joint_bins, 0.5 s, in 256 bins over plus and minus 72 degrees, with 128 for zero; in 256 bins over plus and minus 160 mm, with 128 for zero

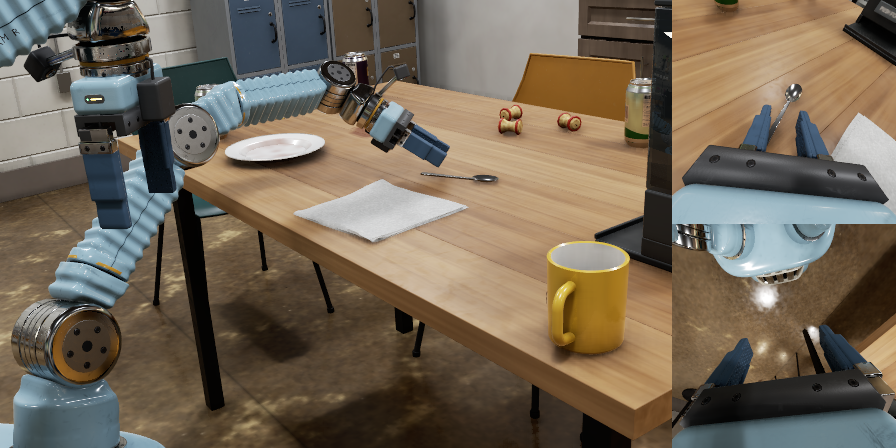R joints -60 18 -5 64 -11 114 51, 313 14 207, 0 0 -100, 0 100 0, 94. L joints 59 26 10 51 34 59 110, 532 705 46, 83 -2 -56, -2 -100 0, 36. Torso joints 238. Camera 680 -666 439, -23 91 -35, 97 21 -8

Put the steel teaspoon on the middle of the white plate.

128 128 128 128 128 128 128 255 127 137 129 110 126 143 127 99 128
